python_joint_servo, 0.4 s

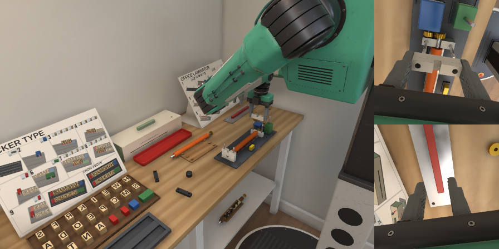R joints 20 34 -26 88 38 -92 111, 556 -349 93, 0 0 -100, -100 0 0, 31. L joints 47 -10 -92 82 47 -90 2, 357 -211 119, 0 0 -100, -100 0 0, 64. Torso joints 852. Base. Camera -131 801 694, 60 -63 -49, -74 -67 -5
right.servo_j([0.346, 0.594, -0.460, 1.543, 0.670, -1.614, 1.934])
right.gripper.move(0.031)
left.servo_j([0.822, -0.174, -1.610, 1.425, 0.823, -1.562, 0.042])
left.gripper.move(0.064)
torso.move(0.852)
base.move(0.000, 0.000, 0.000)

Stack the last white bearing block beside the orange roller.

right.servo_j([0.346, 0.594, -0.460, 1.542, 0.671, -1.614, 1.933])
left.servo_j([0.795, -0.171, -1.632, 1.396, 0.800, -1.526, 0.035])
left.gripper.move(0.053)
